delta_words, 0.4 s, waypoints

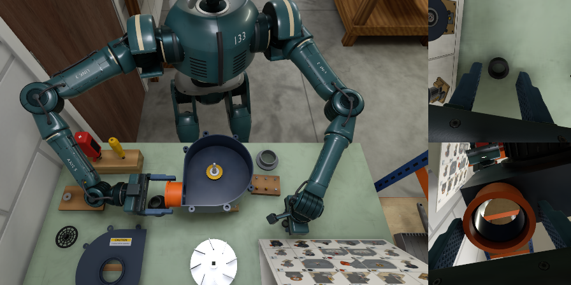R -132 687 220, 100 0 -1, 1 0 100, 88. L 243 846 175, 0 100 0, 0 0 100, 43. Base. Camera 1635, -1 87 50, 100 1 0

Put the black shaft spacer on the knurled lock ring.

R left 14 up 1 tipaway 1 L left 3 down 15 near 1 tipaway 0 B500500500
